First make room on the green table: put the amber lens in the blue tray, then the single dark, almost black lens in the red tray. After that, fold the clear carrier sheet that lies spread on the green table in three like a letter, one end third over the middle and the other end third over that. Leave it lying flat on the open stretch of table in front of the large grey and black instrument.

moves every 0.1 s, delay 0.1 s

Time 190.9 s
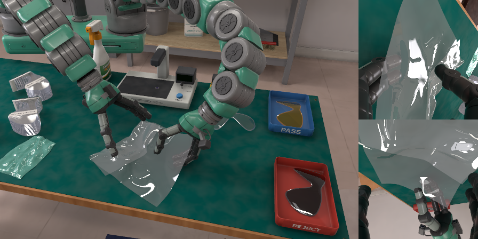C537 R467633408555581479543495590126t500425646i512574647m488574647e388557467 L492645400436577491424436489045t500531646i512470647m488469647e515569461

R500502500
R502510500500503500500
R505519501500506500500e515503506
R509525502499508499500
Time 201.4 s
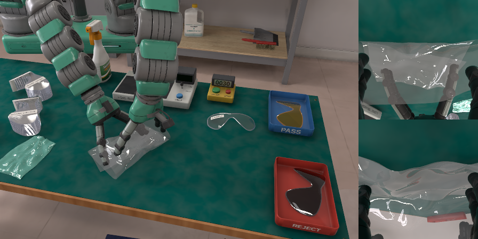C537 R460652418551579465561496579126t500425646i512574647m488574647e397560485 L473639409480597515431497428126t500575645i512426647m488426646e480547456

R499501502 L490507508501502499500
R493492507 L493505506
R486482514 L496503503
R478477520 L498502502
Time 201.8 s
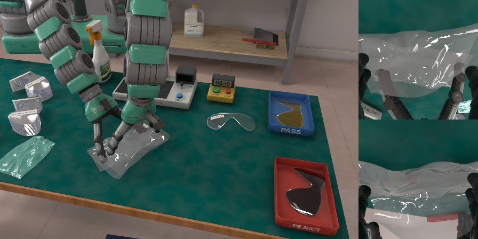C537 R458650420551579466561495579126t500425645i512574647m488574647e397559486 L469641412481597517429498429126t500575645i512426647m488426646e475546457

R473475523 L498502502499500499500
R476475522e514470529 L496504502498500498500
R483473517e508466517 L494508504497500496500
R490479511i500501500e503472507 L494514506498500495500
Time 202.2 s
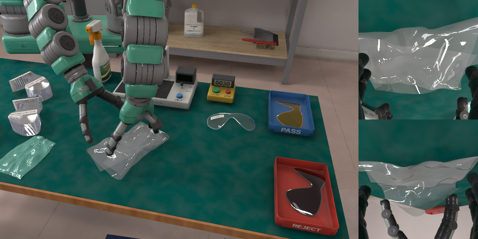C537 R448639427552578465561495579126t500425645i512573647m488574647e402549501 L467643413482597515429498429126t500575645i512426647m488426646e473545458

L495518504498500495500
L498515502499500496500
hold
L500501500
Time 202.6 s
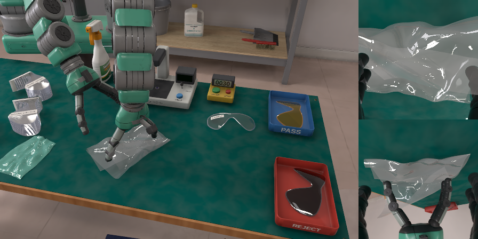C537 R447636430551579466561495579126t500425645i512575647m488574647e403542503 L466649415488598513429501429126t500575645i512426647m488426646e467546458

hold
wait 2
R500499500
hold
hold
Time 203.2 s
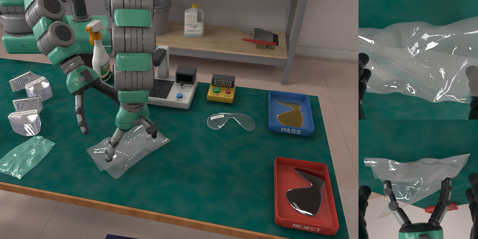C537 R447635430551579466561495579126t500425645i512575647m488574647e403541503 L466649415488598513429501429126t500575645i512426647m488426646e467546458

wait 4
L500494500
L500487500
L499477500
L499470501
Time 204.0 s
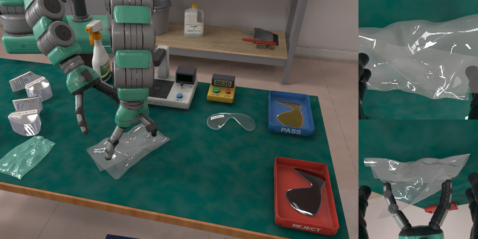C537 R447635430551579466561495579126t500425645i512575647m488574647e403541503 L466646415489598513429501429126t500575645i512426647m488426646e467544459

R503505499501502501500 L499465501
R506510497502504502500 L500465501e502483508
R510515495503506504500 L503467498501499501500
R511519494504507505500 L508471494501498501500
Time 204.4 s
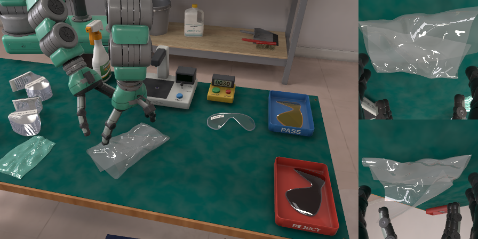C537 R448637429549580466563494578126t500425645i512575647m488574647e404542501 L465632415489599512429501429126t500575645i512426647m488426646e466535462

R511517495503506504500 L515482486501497501500
R509513495502505503500 L524495480501495502500
R504517498 L529502477500493503500
R501520498 L530504476500493502500
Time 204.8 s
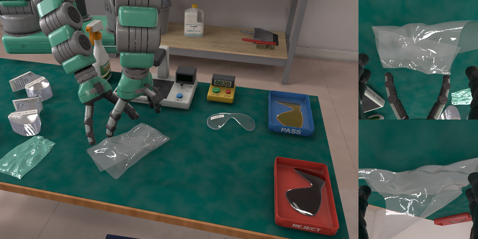C537 R452645427541585466570495572126t500425645i512575647m488574647e406544496 L471624410487598513432501426126t500575645i512426647m488426646e473536460

R500519499 L527508478500494502500e525529484
R501515500 L523511482500495501500e518528485
R500509501 L514514489e510520491
Ri500499499 L505515496e504511496
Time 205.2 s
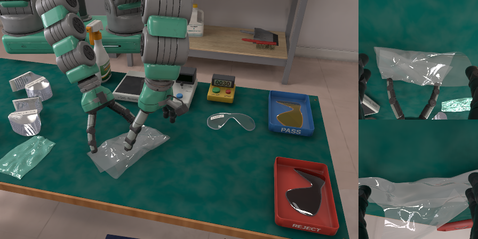C537 R452652426540585465570496571126t500425645i512575647m488574647e407550494 L482626401483598512439499421126t500575645i512426647m488426646e484548454

L501509499
R500501500
Rt500499500 L500500500
hold
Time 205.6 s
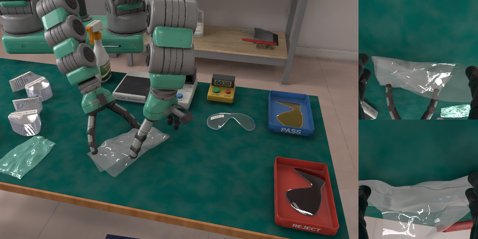C537 R452652426540585465570496571126t500425645i512574646m488574647e407550493 L484630400483598512440499420126t500575645i512426647m488426646e485551453

Ri500500501
hold
hold
hold
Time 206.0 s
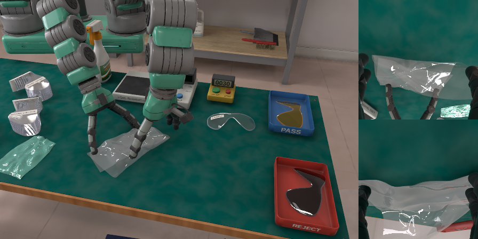C537 R452652427540585465570496571126t500425646i512574647m488574647e407550494 L484630400483598512440499420126t500575645i512426647m488426646e485551453

hold
hold
hold
hold
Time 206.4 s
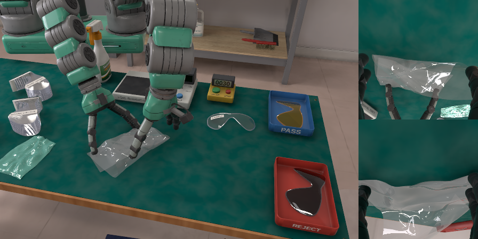C537 R452652427540585465570496571126t500425646i512574647m488574647e407550494 L484630400483598512440499420126t500575645i512426647m488426646e485551453

hold
hold
Ri500500499
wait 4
Ri500500501
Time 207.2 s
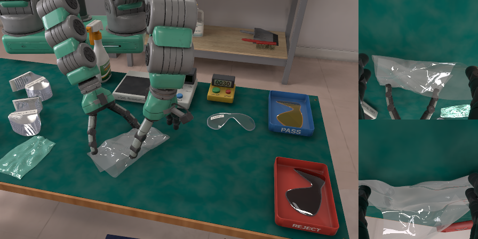C537 R452652427540585465570496571126t500425646i512574646m488574647e407550494 L484630400483598512440499420126t500575645i512426647m488426646e485551453

hold
hold
hold
hold
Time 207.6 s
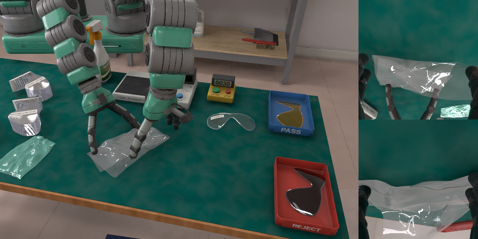C537 R452652427540585465570496571126t500425646i512574647m488574647e407550494 L484630400483598512440499420126t500575645i512426647m488426646e485551453

Ri500499500
hold
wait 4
L500512500
L499524501
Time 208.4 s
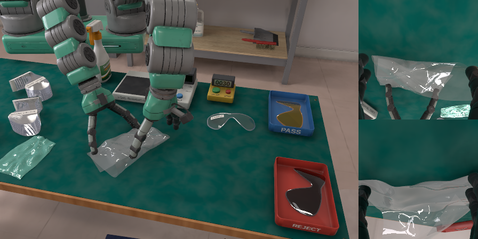C537 R452652427540585465570496571126t500425646i512574647m488574647e407550494 L484630400483598512440499420126t500575645i512426647m488426646e485551453

L497530502500501501500
L496529504
L494523505499502500500
L492515506499503500500
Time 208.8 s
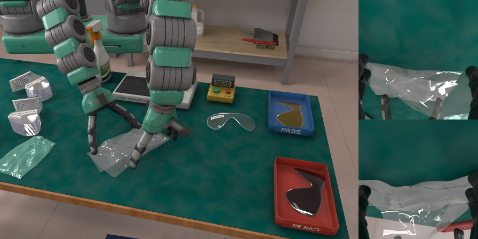C537 R452652427540585465570496571126t500425646i512574647m488574647e407550494 L483641401482598512439499421126t500575645i512426647m488426646e485556452

L489508510499505500500
L488503510498505500500
L487501512499505501500
L488500510499504501500
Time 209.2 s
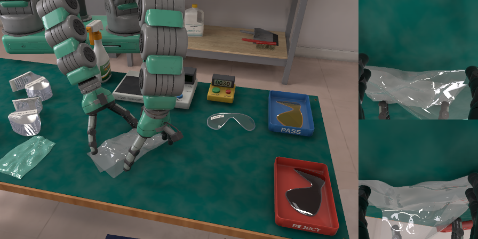C537 R452652427540585465570496571126t500425646i512574647m488574647e407550493 L478646404483598511434497425126t500575645i512426647m488426646e481553454

L487503511500503500500
L488505510500503500500
L491505507501502500500
L494505505501501499500
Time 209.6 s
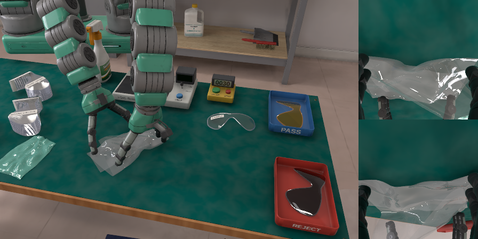C537 R452652427540585465570496571126t500425646i512574647m488574647e407550494 L473647409483598511430496428126t500575645i512426647m488426646e476548456

L496504503
hold
hold
Lt500501500
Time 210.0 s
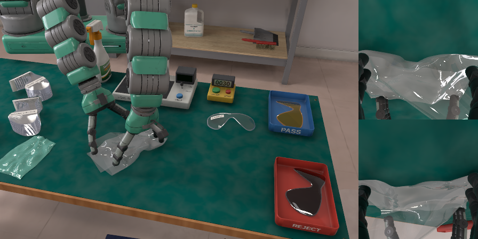C537 R452652427540585465570496571126t500425646i512574647m488574647e407550494 L471649410484598512430497429126t500575645i512426646m488426646e474549456

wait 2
Lm500500501
hold
Lt500499500m500501501
hold
L500500500501500500500
L499501501m500501500
L498502501501501499500
